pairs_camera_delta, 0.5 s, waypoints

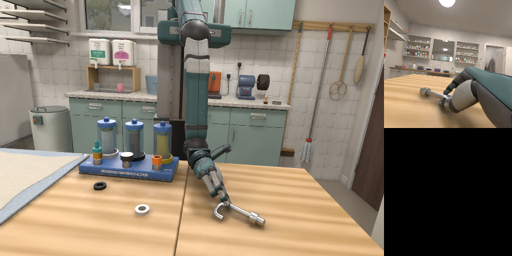R 81 174 536, 45 77 -45, -32 -33 -89, 4, tips 15 33 124, 16 60 126, 7 45 62. Base. Camera 325, 5 -96 -26

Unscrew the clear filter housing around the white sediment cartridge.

position x=-12 y=-54 z=+4 rotation rx=-0.1 ry=+0.9 rz=+0.0 grip=+10 thumb thumb_x=+0 thumb_y=-6 thumb_z=+0 index index_x=-1 index_y=+8 index_z=+0 middle middle_x=+0 middle_y=-1 middle_z=+10 | base forward=+0 left=+0 turn_left=+0.0
